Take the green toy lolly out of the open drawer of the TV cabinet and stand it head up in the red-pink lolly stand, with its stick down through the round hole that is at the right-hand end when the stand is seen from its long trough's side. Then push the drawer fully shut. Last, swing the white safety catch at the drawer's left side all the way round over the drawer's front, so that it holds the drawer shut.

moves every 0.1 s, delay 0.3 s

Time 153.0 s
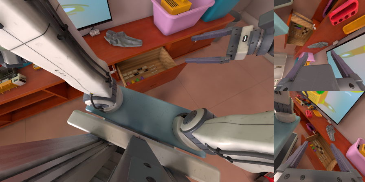C569 R552568320428556541530472591080e554497247 L421573322531568567411497545080e467497281

hold
L504504503500502501500
L509511508500506502500
L516521515500512503500
L523529520500517504500
L527534523500521505500
L529536524500523506500
L529536524500524507500
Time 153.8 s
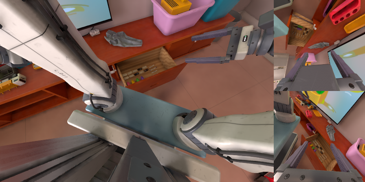C569 R552568320428556541530472591080e554497247 L423575324533568565413496549080e466497281

L528535523500524507500
L528535523500524507500
L527535522500525507500
L529536522499525507500
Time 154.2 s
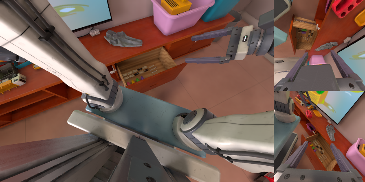C569 R552568320428556541530472591080e554497247 L431586331543571556427491568080e461497283

L533539521499525506494
L538542519499524507500
L543545516498524507490
L548547511497524508500
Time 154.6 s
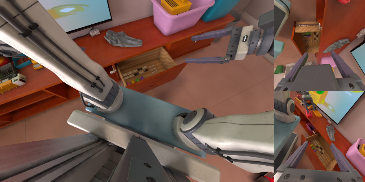C569 R552568320428556541530472591080e554497247 L440597338551574543449487585080e455499288

L551548507496524508495
L551547503496523509500
L549544501496523509497
L546541501497523510500
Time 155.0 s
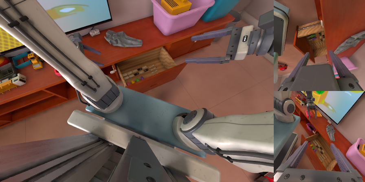C569 R552568320428556541530472591080e554497247 L453611344555579527474486595070e450501298

L542539501498523510496
L539537502499523511500
L537536502500523511497
L535535504501523511500
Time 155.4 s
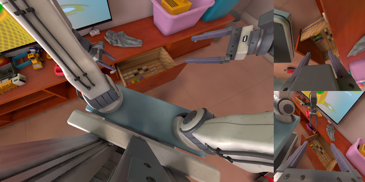C569 R552568320428556541530472591080e554497247 L468625345552585509500489599062e451505311

L533536505502523511497
L531538507502523510500
L530540507503523510497
L529543507503523509500
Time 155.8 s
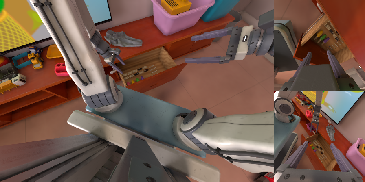C569 R552568320428556541530472591080e554497247 L480637345542591497526492596055e459510324

L528546507503523509500
L526550508502524508500
L525553508502524508495
L524557508502524507500
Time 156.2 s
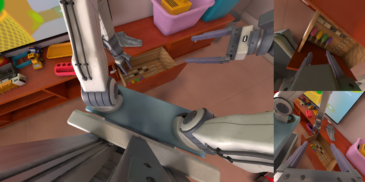C569 R552568320428556541530472591080e554497247 L489649348530595490549494587049e470517336

L523561508503524507500
L522563509504524506500
L521563510504523505497
L518556510504520504500
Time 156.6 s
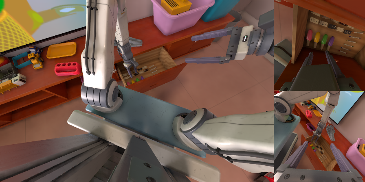C569 R552568320428556541530472591080e554497247 L497665350518597485570497571044e483531347

L514545509504516503500
L510530507503511502500
L506517504
L503507503
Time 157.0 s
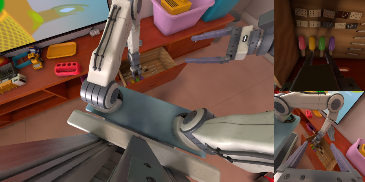C569 R552568320428556541530472591080e554497247 L504684353509599485586500551041e495549353

hold
hold
hold
L500501500
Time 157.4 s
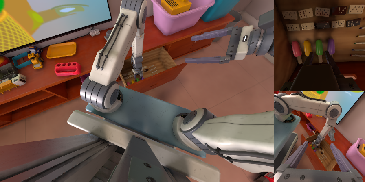C569 R552568320428556541530472591080e554497247 L506692354506599487590501543041e500556354

L500508500
L499516501
L499524501
L499527501
L499527501
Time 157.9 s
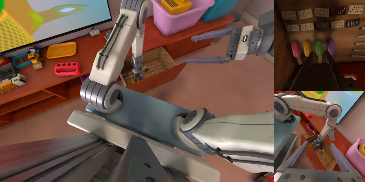C569 R552568320428556541530472591080e554497247 L506693354506599487590500543041e500557355

L499524501
L500516501
L500509501
hold
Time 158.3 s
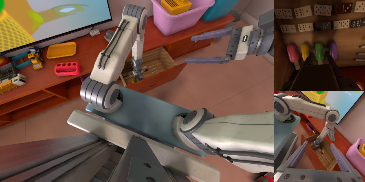C569 R552568320428556541530472591080e554497247 L506700355506599487590501543041e500564356

L500501501500500500479
hold
hold
hold
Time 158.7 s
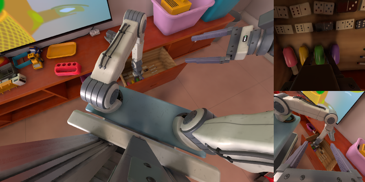C569 R552568320428556541530472591080e554497247 L506705355506599487590501543041e500568357

hold
hold
L500488500
L500474500500501499500
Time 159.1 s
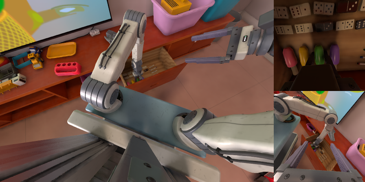C569 R552568320428556541530472591080e554497247 L506705355506599487590501543031e500569357

L501457501501501498500
L500446501500503496500
L500436503501504493500
L500429505502506491500
L500425507504507489500
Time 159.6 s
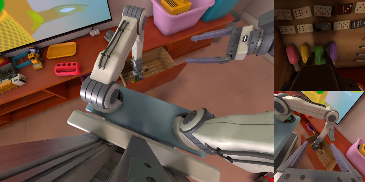C569 R552568320428556541530472591080e554497247 L506699355506599487590500543031e499562356

L499424507506508488500
L494424507508508486500
L488425506509509486500
L479428505511510486500
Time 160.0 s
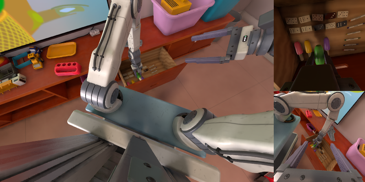C569 R552568320428556541530472591080e554497247 L506678357514598489592491538031e493543351

L471431502512511486500
L461437498513511487500
L453443495514512488500
L446450493515511490500
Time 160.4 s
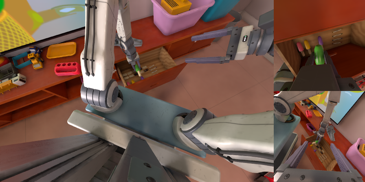C569 R552568320428556541530472591080e554497247 L503654359528596497593474527031e481523340

L441455491516511492500
L438458491518510494500
L436459492519509496500
L435461494521509498500
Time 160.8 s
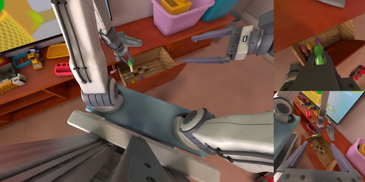C569 R552568320428556541530472591080e554497247 L490635358541591506590459511031e466510326

L433462496522509500500
L432465497524509502500
L430468496524507502500
L429471495525506502500
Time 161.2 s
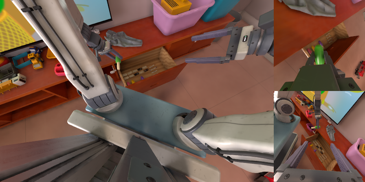C569 R552568320428556541530472591080e554497247 L471622356548586520588453493031e455504311

L428475493526504502500
L429479492526502502500
L431482491527501502500
L434486491527499502500
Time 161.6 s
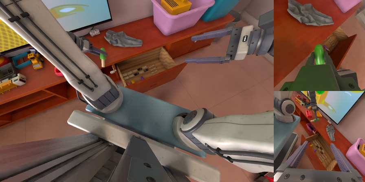C569 R552568320428556541530472591080e554497247 L449612355549579537587458474031e449502301

L437489491527498502500
L441492492526498503500
L444493493526498505500
L448494495525499507500
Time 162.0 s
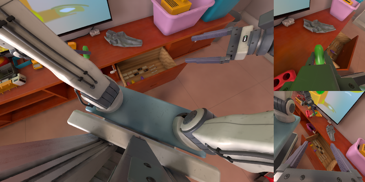C569 R552568320428556541530472591080e554497247 L428606353549566557587469462031e437505297

L453494495524499508500
L462495496520499508500
L471496497515499507500
L482498498
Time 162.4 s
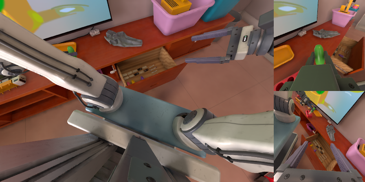C569 R552568320428556541530472591080e554497247 L410603350546550574589484457031e423512293

hold
L497500500502500501500
L499500500
hold
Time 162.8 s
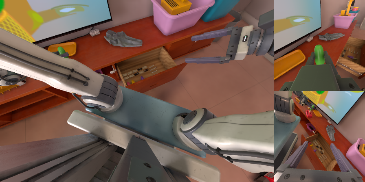C569 R552568320428556541530472591080e554497247 L400602349542538582590498455031e415518290

hold
L501500501503500499500
L501501502507500497500
L502503504511500494500
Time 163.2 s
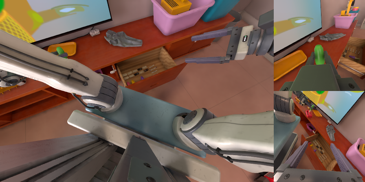C569 R552568320428556541530472591080e554497247 L399602349541537583590500455031e415518290

L502504505515500492500
L502504505517500492500
L501505505517500492500
L501509503512500494500
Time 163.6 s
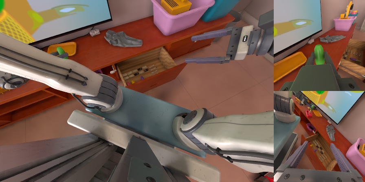C569 R552568320428556541530472591080e554497247 L399602350543530585589500455031e412521290

L501514502508500496500
L500517500
L500518500
L500520499
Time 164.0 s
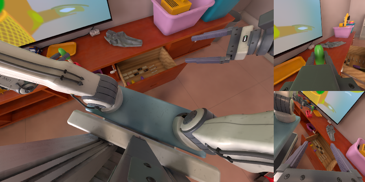C569 R552568320428556541530472591080e554497247 L400604351545512589589500455031e404530290

L500522499
L500523499
L500521500
L500515500
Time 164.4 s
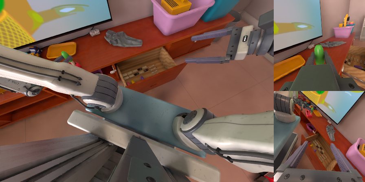C569 R552568320428556541530472591080e554497247 L400610351545509589589500455031e400536291

hold
hold
hold
hold
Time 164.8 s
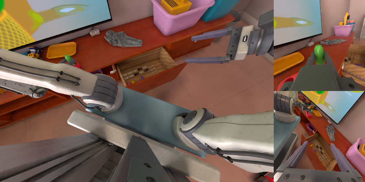C569 R552568320428556541530472591080e554497247 L400616351545509589589500455031e397541291

L500500500500500500524
hold
hold
hold
L499499498
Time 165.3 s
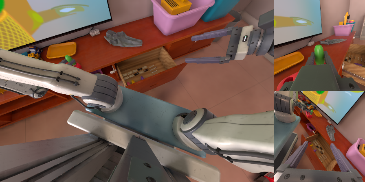C569 R552568320428556541530472591080e554497247 L400617351545510589589500455031e397542291

L495495490497500501500
L492489480494500503506
L495477471489500505500
L502466466485500507508
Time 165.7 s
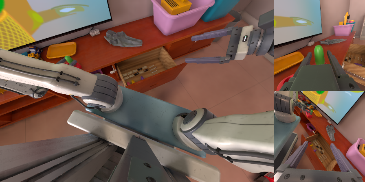C569 R552568320428556541530472591080e554497247 L400617351545510589589500455055e396542291

L512455466481500509500
L519449468479500511508
L523447470478500511500
L524448473479500511503
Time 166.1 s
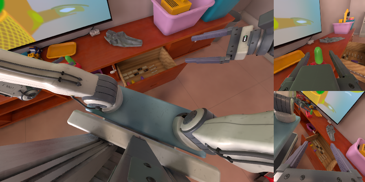C569 R552568320428556541530472591080e554497247 L398611344544520588589500455069e402532286

L521456477482500509500
L516466482486500507500
L510480489
L506489494495501502500
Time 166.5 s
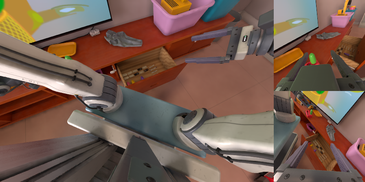C569 R552568320428556541530472591080e554497247 L404595334540544581590500456080e425510282

hold
hold
hold
hold
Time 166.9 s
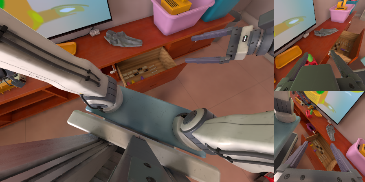C569 R552568320428556541530472591080e554497247 L408587330536556575590500456080e440502282

R502509505503498499496
R505519511507495498488
R508534518512491496500
R510547522516488494491
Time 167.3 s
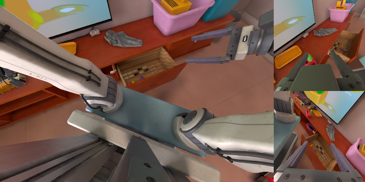C569 R552568320428556541530472591080e554497247 L409586330537556574589500455080e440502282

R510559522518486492500
R508567519519485491491
R505573515520485491500
R501575511520485491490
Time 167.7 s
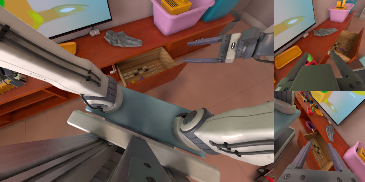C569 R554578325426553541520460589059e562497255 L409586330537556574589500455080e440502282

R495576507520486491500
R490576503519487491490
R485576500519488491500
R481575498520488491489
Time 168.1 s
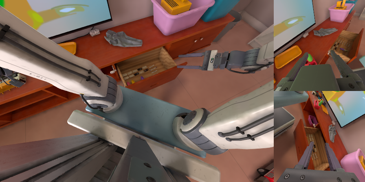C569 R556600330424551540502441581040e577504274 L409586330537556574589500455080e440502282

R478574495520489490500
R475573493520489488491
R475570493519489486500
R476566493519489484496
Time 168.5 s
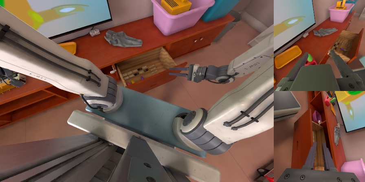C569 R551624331423550540486426566019e590518292 L409586330537556574589500455080e440502282

R479557495518489483500
R482548496516489484495
R486536498513490486500
R490526499510492489500
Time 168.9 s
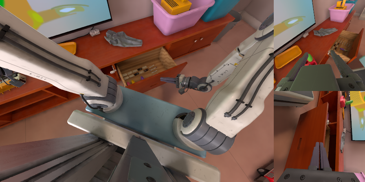C569 R543645329425552542469417547002e596537308 L409586330537556574589500455080e440502282

R494516500
R497508500503498496500
R499503500501499498500
hold
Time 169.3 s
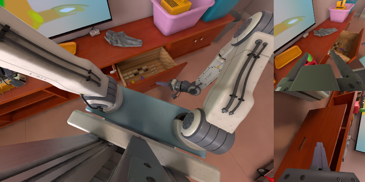C569 R539657328429556542453417531000e593549316 L409586330537556574589500455080e440502282

hold
R496499508
R492499518
R486500529501500501500
R483500537
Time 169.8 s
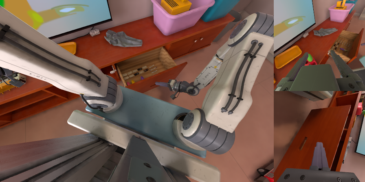C569 R539658328429557542451418529000e592550317 L409586330537556574589500455080e440502282

R479500545502501502500
R476500552502501503500
R475500556502502503500
R474500556502502503500
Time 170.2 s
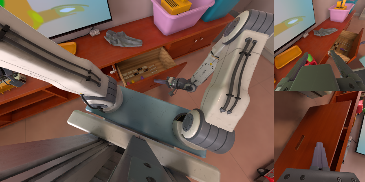C569 R536658335429557542451418529000e586550320 L409586330537556574589500455080e440502282

R474500557502502503500
R474500557502501504500
R475499556502501504500
R475499556502501504500
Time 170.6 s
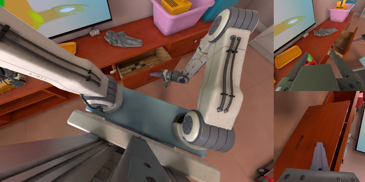C569 R528658351428554544454416528000e574550324 L409586330537556574589500455080e440502282

R475499556502502503500
R475499554502502503500
R479499547502502502500
R483499538502501502500
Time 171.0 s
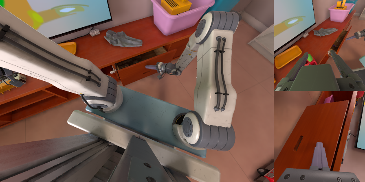C569 R520658368426550545457414527000e566554327 L409586330537556574589500455080e440502282

R488499527
R491499520
R495499512
R497499507
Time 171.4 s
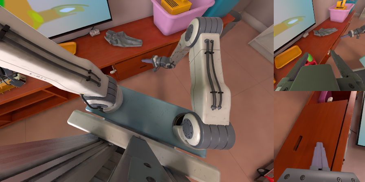C569 R513658383426548547460412526000e559559329 L409586330537556574589500455080e440502282

hold
hold
hold
hold
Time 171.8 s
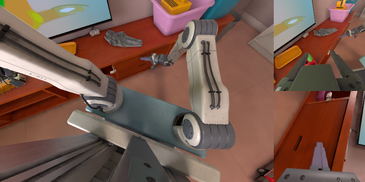C569 R511658388425547547460412525000e558561329 L409586330537556574589500455080e440502282

hold
hold
hold
hold
